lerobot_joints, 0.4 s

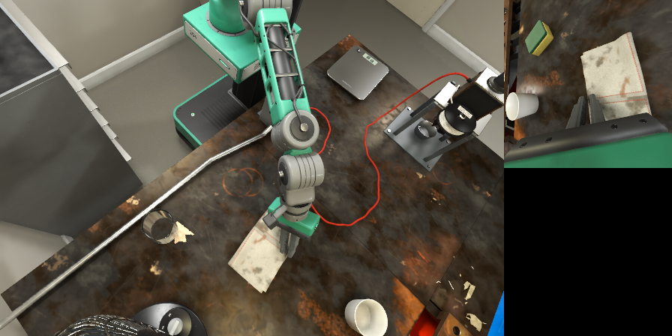R joints -59 59 8 41 0 40 50, 473 676 889, 27 45 -85, 21 -89 -40, 11. Torso joints 497. Camera 657 576 1579, -36 -17 -92, -70 69 15
{"j1.pos": -58.5, "j2.pos": 59.0, "j3.pos": 7.8, "j4.pos": 41.3, "j5.pos": -0.1, "j6.pos": 40.3, "j7.pos": 49.6, "grip.pos": 10, "t1.pos": 496.9}

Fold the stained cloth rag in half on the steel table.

{"j1.pos": -58.9, "j2.pos": 58.9, "j3.pos": 7.7, "j4.pos": 41.1, "j5.pos": 0.2, "j6.pos": 39.9, "j7.pos": 49.7, "grip.pos": 21, "t1.pos": 496.9}
